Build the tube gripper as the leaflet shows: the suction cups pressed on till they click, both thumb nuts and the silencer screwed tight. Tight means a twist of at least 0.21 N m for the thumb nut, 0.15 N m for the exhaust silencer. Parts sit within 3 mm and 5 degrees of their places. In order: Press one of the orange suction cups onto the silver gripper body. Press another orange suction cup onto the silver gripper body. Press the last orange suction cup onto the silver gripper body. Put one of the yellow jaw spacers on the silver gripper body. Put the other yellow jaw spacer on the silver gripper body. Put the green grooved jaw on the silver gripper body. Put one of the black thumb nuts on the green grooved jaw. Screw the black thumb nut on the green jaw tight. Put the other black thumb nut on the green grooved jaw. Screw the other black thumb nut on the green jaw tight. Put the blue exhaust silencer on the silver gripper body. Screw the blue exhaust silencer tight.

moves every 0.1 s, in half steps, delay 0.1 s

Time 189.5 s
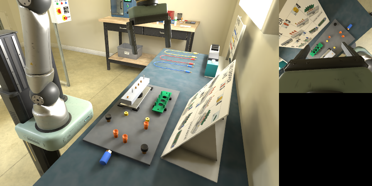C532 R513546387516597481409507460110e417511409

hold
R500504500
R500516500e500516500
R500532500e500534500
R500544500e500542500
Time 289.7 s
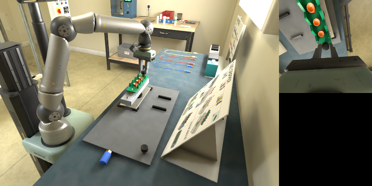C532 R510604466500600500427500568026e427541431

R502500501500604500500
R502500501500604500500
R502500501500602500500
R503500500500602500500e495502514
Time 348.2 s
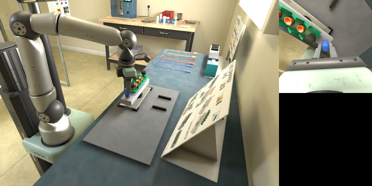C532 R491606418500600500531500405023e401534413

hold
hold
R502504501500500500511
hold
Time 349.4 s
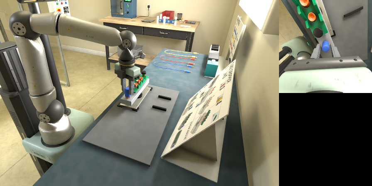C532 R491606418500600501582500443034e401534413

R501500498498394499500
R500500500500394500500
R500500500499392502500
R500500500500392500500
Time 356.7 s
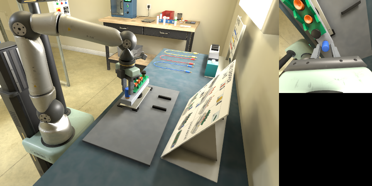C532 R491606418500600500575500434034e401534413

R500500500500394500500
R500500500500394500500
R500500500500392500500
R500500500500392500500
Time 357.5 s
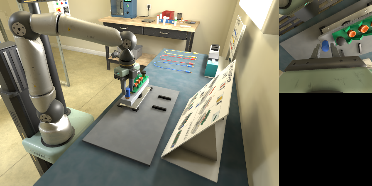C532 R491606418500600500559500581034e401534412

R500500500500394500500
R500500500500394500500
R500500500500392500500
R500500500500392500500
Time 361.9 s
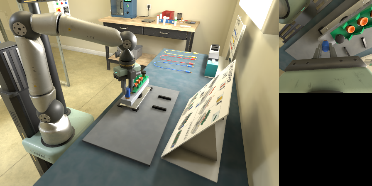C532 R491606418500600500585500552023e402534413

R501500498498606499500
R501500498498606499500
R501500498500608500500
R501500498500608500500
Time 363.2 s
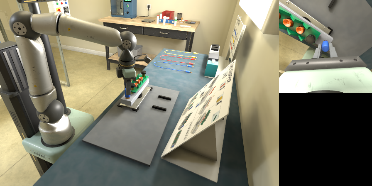C532 R491606418500600500528500404023e401534413

hold
hold
R500500500500492500500
R500500500500454500500
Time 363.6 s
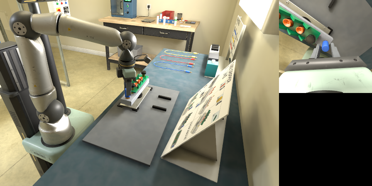C532 R491606418500600500528500404034e401534413

R500500500500414500500
R500500500500396500500
R500500500500394500500
R500500500500394500500
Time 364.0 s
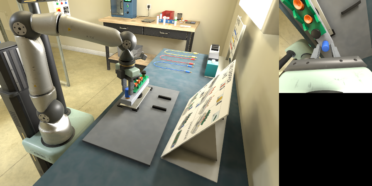C532 R491606418500600500575500433034e401534413

R500500500500392500500
R500500500500394500500
R500500500500394500500
R500500500500392500500
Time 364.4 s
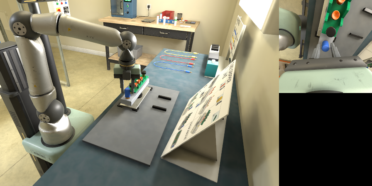C532 R491606418500600500600500509034e401534413

R500500500500394500500
R500500500500394500500
R500500500500394500500
R500500500500394500500
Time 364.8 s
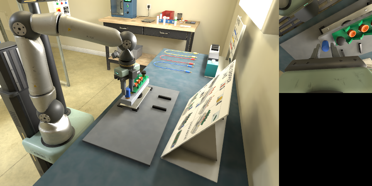C532 R491606418500600500560500580034e401534413

R501500498500392500500
R501500498500392500500
R500500500498394499500
R499500502498394499500
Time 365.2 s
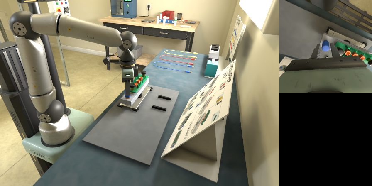C532 R491606418500600500482500598034e402534412

R500500500500394500500
R500500500500394500500
R500500500500394500500
R500500500500392500500
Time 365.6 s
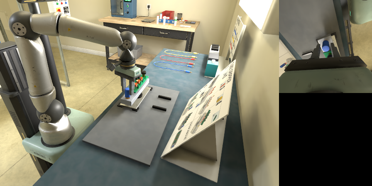C532 R491606418500600500416500554034e401534412

R500500500500392500500
R500500500498394499500
R500500500498394499500
R500500500500394500500
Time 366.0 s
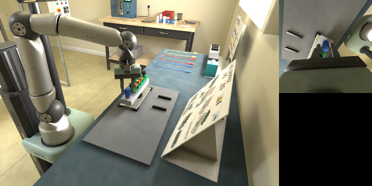C532 R491606418500600500403500474034e401534412

R500500500500394500500
R500500500500394500500
R500500500500402500500
R500500500500440500500
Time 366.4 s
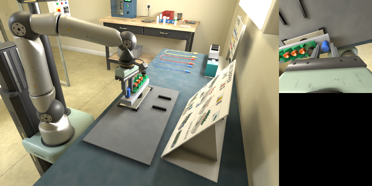C532 R491606418500600500454500411034e401534412

R500500500500480500500
R500500500500496500500
R500500500500500500477
hold
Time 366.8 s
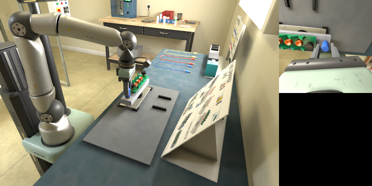C532 R491606418500600500480500402034e402534412

hold
hold
R500500500500508500500
R500500500500544500500
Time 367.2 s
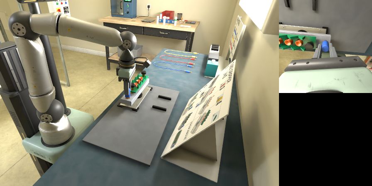C532 R491606418500600500479500402023e401534412

R500500500500582500500
R500500500500598500500
R500500500500602500500
R500500500500604500500
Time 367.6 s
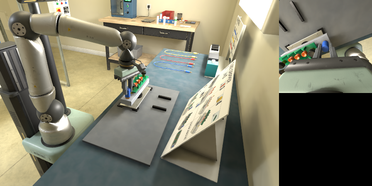C532 R491606418500600500426500433023e401534412

R500500500500602500500
R502500501500602500500
R502500501500602500500
R502500501500602500500
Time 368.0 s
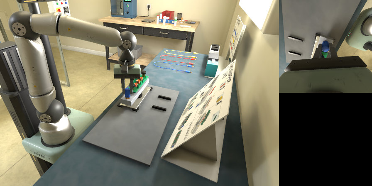C532 R491607418500600500400500506023e402534412

R502500501500602500500
R502500501500602500500
R502500501500604500500
R502500501500604500500
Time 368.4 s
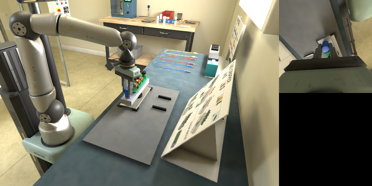C532 R491607418500600500427500568023e402534412

R502500501500602500500
R503500500500602500500
R503500500500602500500
R503500500500602500500
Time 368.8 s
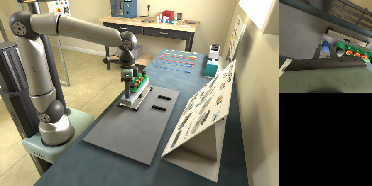C532 R491607418500600500508500600023e402534413

R503500500500602500500
R503500500500604500500
R503500500500602500500
R503500500500602500500
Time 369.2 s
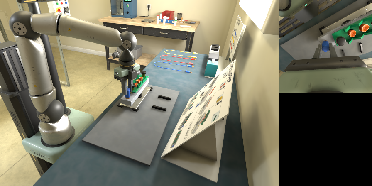C532 R491607418500600500576500565023e402534413

R501500498500604500500
R501500498500604500500
R500500500498606499500
R502500501498606499500
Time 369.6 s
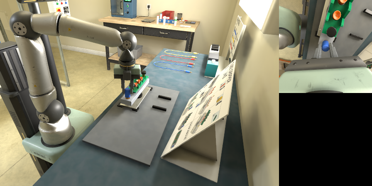C532 R491607418500600500600500492025e402534413

R502500501500604500500
R501500498501606498500
R501500498501598498500
R500500500500562500500
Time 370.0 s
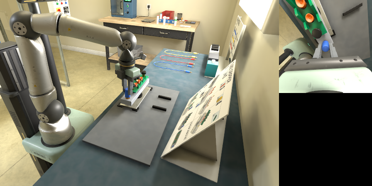C532 R491607418500600500565500424025e401534414

hold
hold
hold
R500500500500502500511
hold
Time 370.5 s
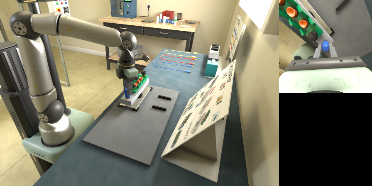C532 R491607418500600500551500414023e401534414

hold
hold
R500488500
R500466500
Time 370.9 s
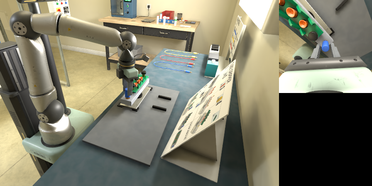C532 R491607418500600500550500413034e401534414

R500464500
Re499500492
R500498500
R500500500
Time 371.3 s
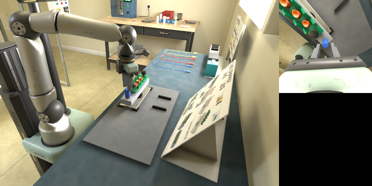C532 R491601418500600500550500413034e401534413

Re500500490
hold
hold
R498498499500500500525e499500492
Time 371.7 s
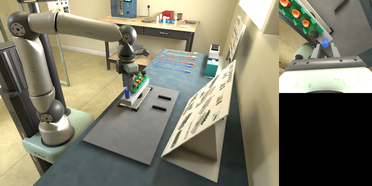C532 R491601418500600500550500414034e401534411

R496482499502500491500e478500486
R492458501502500481500
R487444498501500473500
R487442498503500467500
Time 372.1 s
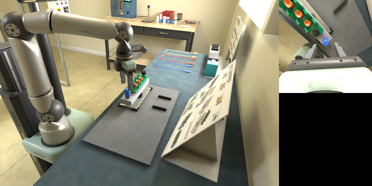C532 R490596418507600501550497413059e396534409

R483442500503500467500
R483442500503500467500
R487454500502500474500
R491466498502500481500e463512479
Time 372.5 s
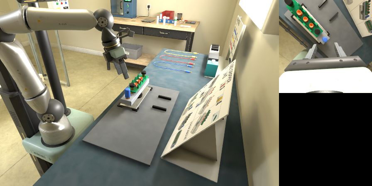C532 R486583418532595502548486413059e378537406

R498482499500500490500e480506480
R498492499
hold
hold
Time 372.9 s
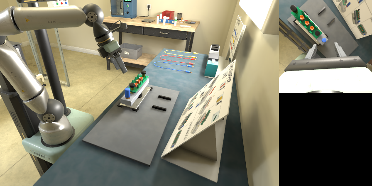C532 R485578418541591503546482413059e373539403

hold
hold
hold
hold
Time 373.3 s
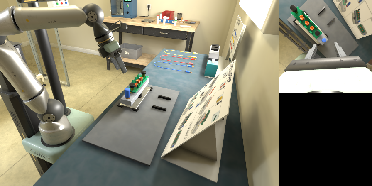C532 R485578418540591503546482413059e373539403

hold
hold
hold
hold
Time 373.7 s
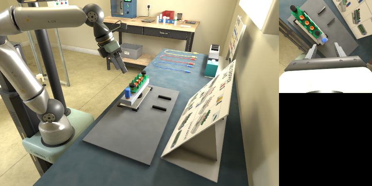C532 R485578418540591503546482413059e373538403

done
